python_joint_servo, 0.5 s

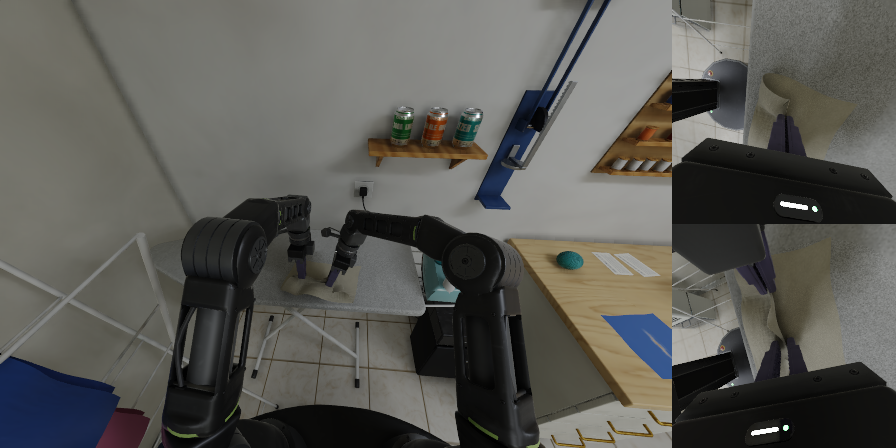R joints -10 48 15 83 -11 58 -55, 525 63 902, -14 33 -94, 98 -7 -17, 14. L joints -30 42 -32 85 1 69 -90, 531 162 921, -17 1 -99, 98 -6 -17, 2. Torso joints 542. Camera 58 7 1560, 76 6 -65, 8 -100 0
right.servo_j([-0.175, 0.844, 0.268, 1.441, -0.192, 1.015, -0.969])
right.gripper.move(0.014)
left.servo_j([-0.521, 0.725, -0.563, 1.489, 0.018, 1.205, -1.565])
left.gripper.move(0.002)
torso.move(0.542)

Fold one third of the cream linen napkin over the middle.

right.servo_j([-0.185, 0.857, 0.268, 1.421, -0.193, 1.022, -0.961])
right.gripper.move(0.000)
left.servo_j([-0.521, 0.725, -0.563, 1.488, 0.018, 1.206, -1.565])
left.gripper.move(0.000)
